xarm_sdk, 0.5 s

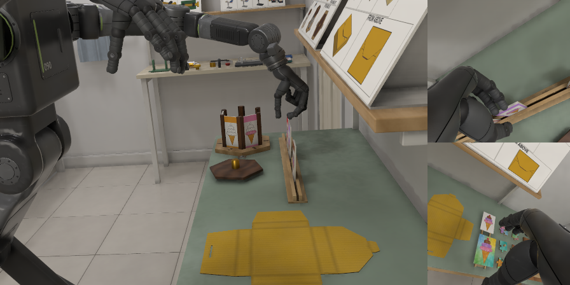R 360 -331 1162, 0 0 -100, 97 -26 0, 96, tips 15 -12 123, 21 106 124, 4 106 125, -13 107 122, -28 104 102. L 608 229 913, -24 -13 -96, -97 -2 24, 15, tips 13 -18 124, 21 -48 121, 4 -48 118, -9 -38 59, -21 -38 54. Camera 522 -1020 1259, -10 95 -31, 99 7 -9
right.set_servo_cartesian([359.9, -331.1, 1162.1, 179.8, 0.0, 75.0])
right.set_gripper_position(850)
right.move_thumb(15.0, -12.0, 123.1)
right.move_index(21.1, 105.7, 124.2)
right.move_middle(3.9, 106.3, 125.3)
right.move_ring(-12.5, 106.7, 121.6)
right.move_little(-28.2, 104.4, 102.2)
left.set_servo_cartesian([608.5, 228.7, 912.8, 165.8, -6.9, -86.9])
left.set_gripper_position(134)
left.move_thumb(13.3, -18.1, 124.4)
left.move_index(21.2, -48.3, 121.1)
left.move_middle(3.7, -48.2, 118.5)
left.move_ring(-9.5, -37.9, 59.3)
left.move_little(-21.0, -37.5, 54.4)

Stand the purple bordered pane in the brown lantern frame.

right.set_servo_cartesian([360.0, -331.3, 1161.9, 179.8, -0.1, 75.0])
left.set_servo_cartesian([612.3, 225.4, 911.1, 166.1, -7.0, -90.6])
left.set_gripper_position(132)
left.move_thumb(13.2, -18.3, 124.4)
left.move_index(21.1, -48.3, 120.6)
left.move_middle(3.7, -48.4, 118.4)
left.move_ring(-9.7, -38.0, 59.2)
left.move_little(-20.6, -37.7, 55.1)
